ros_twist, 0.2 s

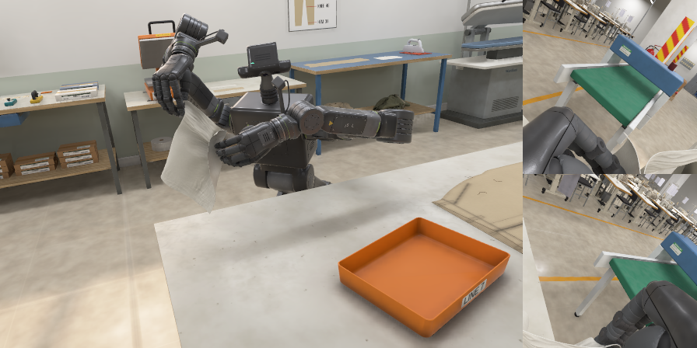R 630 8 1193, 17 9 -98, 99 0 17, 0, tips 15 41 125, 23 48 125, 6 48 126, -13 47 122, -28 49 109. L 629 108 1106, 8 -94 -34, -100 -9 0, 0, tips 14 -32 123, 20 -44 123, 6 -46 125, -13 -47 122, -27 -49 110. Camera 1380 584 1407, -83 -40 -39, -42 91 -6

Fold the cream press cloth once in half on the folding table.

right_twist: {linear: {x: 0.000, y: 0.000, z: 0.000}, angular: {x: 0.00, y: 0.00, z: 0.00}}
right_gripper: {position: 0.000}
right_thumb: {thumb_x: 0.000, thumb_y: 0.000, thumb_z: 0.000}
right_index: {index_x: 0.000, index_y: 0.000, index_z: 0.000}
right_middle: {middle_x: 0.000, middle_y: 0.000, middle_z: 0.000}
right_ring: {ring_x: 0.000, ring_y: 0.000, ring_z: 0.000}
right_little: {little_x: 0.000, little_y: 0.000, little_z: 0.000}
left_twist: {linear: {x: -0.001, y: 0.005, z: -0.020}, angular: {x: 0.00, y: 0.00, z: 0.00}}
left_gripper: {position: 0.000}
left_thumb: {thumb_x: -0.010, thumb_y: 0.076, thumb_z: 0.037}
left_index: {index_x: 0.008, index_y: -0.086, index_z: 0.034}
left_middle: {middle_x: -0.002, middle_y: -0.063, middle_z: 0.017}
left_ring: {ring_x: 0.000, ring_y: -0.045, ring_z: 0.002}
left_little: {little_x: -0.010, little_y: -0.050, little_z: 0.002}
